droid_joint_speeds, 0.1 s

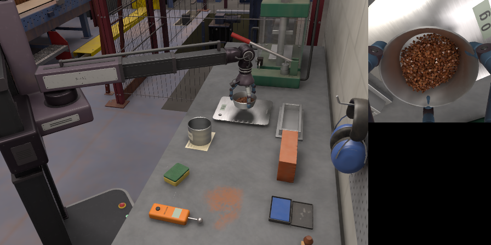R joints 18 216 216 0 -90 -90, 880 -272 82, 1 0 -100, 31 95 0, 110, tips 0 -68 147, 54 28 147, -54 28 147. Torso joints 728. Camera -17 -1459 926, 35 76 -55, 89 -46 -7

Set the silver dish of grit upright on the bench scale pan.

[-0.01, 0.002, 0.001, 0.00, 0.00, 0.01, 0.33, 0.000, 0.008, -0.010, 0.000, 0.000, 0.000, 0.000, 0.000, 0.000, -0.011]
